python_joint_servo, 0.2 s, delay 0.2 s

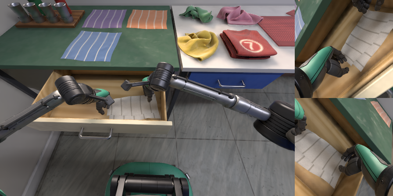R joints 67 28 -71 111 34 -83 59, 480 15 703, -15 0 -99, 95 27 -15, 22, tips 15 28 124, 21 65 125, 4 66 125, -13 66 122, -28 68 110. L joints 27 58 -33 130 38 -82 38, 420 211 682, -24 12 -96, -95 18 26, 21, tips 15 -29 125, 21 -65 126, 4 -65 125, -13 -66 121, -28 -67 109. Torso joints 134. Base. Camera 198 3 1151, 52 3 -85, 4 -100 -1
right.servo_j([1.162, 0.493, -1.247, 1.942, 0.593, -1.443, 1.026])
right.gripper.move(0.022)
right.move_thumb(0.015, 0.028, 0.124)
right.move_index(0.021, 0.065, 0.125)
right.move_middle(0.004, 0.066, 0.125)
right.move_ring(-0.013, 0.066, 0.122)
right.move_little(-0.028, 0.068, 0.110)
left.servo_j([0.476, 1.019, -0.575, 2.278, 0.661, -1.424, 0.670])
left.gripper.move(0.021)
left.move_thumb(0.015, -0.029, 0.125)
left.move_index(0.021, -0.065, 0.126)
left.move_middle(0.004, -0.065, 0.125)
left.move_ring(-0.013, -0.066, 0.121)
left.move_little(-0.028, -0.067, 0.109)
torso.move(0.134)
base.move(0.000, 0.000, 0.000)

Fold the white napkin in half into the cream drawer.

right.servo_j([1.148, 0.505, -1.269, 1.930, 0.515, -1.367, 1.012])
right.gripper.move(0.026)
right.move_thumb(0.015, 0.026, 0.124)
right.move_index(0.021, 0.067, 0.125)
right.move_middle(0.004, 0.067, 0.125)
right.move_ring(-0.013, 0.067, 0.122)
right.move_little(-0.028, 0.070, 0.110)
left.servo_j([0.440, 1.003, -0.567, 2.268, 0.551, -1.336, 0.738])
left.gripper.move(0.025)
left.move_thumb(0.015, -0.026, 0.125)
left.move_index(0.021, -0.066, 0.126)
left.move_middle(0.004, -0.066, 0.125)
left.move_ring(-0.013, -0.067, 0.121)
left.move_little(-0.028, -0.070, 0.109)
